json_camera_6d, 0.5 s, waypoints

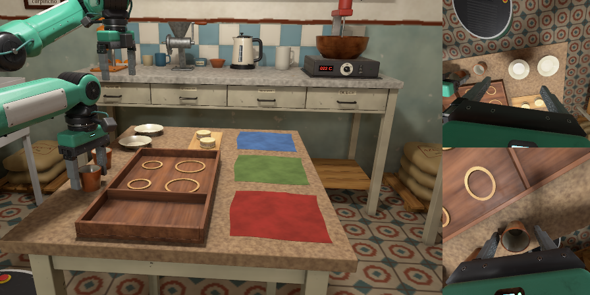R -312 69 814, -1 94 34, -39 31 -87, 77. L -302 -220 1022, -1 94 34, 39 -30 87, 110. Base. Camera 373, 1 -94 -34
{"right": {"position": [-0.312, 0.069, 0.814], "rotation": [0.920, 0.142, -0.366, -0.392, 0.306, -0.868], "gripper": 0.077}, "left": {"position": [-0.302, -0.220, 1.022], "rotation": [-0.920, -0.143, 0.364, 0.391, -0.304, 0.869], "gripper": 0.110}, "base": [0.000, 0.000, 0.000]}

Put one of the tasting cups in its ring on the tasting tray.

{"right": {"position": [-0.312, 0.069, 0.814], "rotation": [0.920, 0.142, -0.366, -0.392, 0.306, -0.868], "gripper": 0.069}, "left": {"position": [-0.302, -0.220, 1.022], "rotation": [-0.920, -0.142, 0.364, 0.391, -0.305, 0.868], "gripper": 0.110}, "base": [0.000, 0.000, 0.000]}
